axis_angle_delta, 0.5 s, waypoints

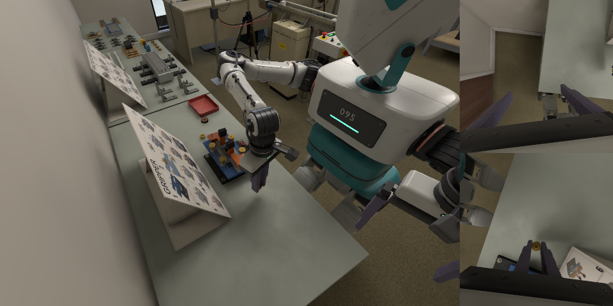R 420 -44 65, 0 0 -100, 97 24 0, 22. L 346 293 207, 0 0 -100, 23 -97 0, 128. Base. Camera 684 266 651, -32 -60 -73, -85 52 -5

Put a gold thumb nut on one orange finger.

right position: -0.6 -4.2 6.1; rotation: 0.00 0.00 1.00 55.6; gripper: 0.0
left position: 0.0 0.0 0.0
base: 0.0 0.0 0.0
